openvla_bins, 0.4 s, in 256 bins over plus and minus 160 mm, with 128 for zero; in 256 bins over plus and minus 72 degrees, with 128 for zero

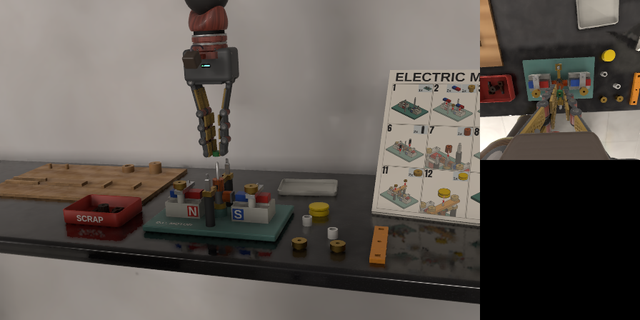R -44 -28 982, 5 97 25, 95 3 -31, 14. Camera 376, -5 -97 -26

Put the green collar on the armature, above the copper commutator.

127 131 129 128 128 128 19
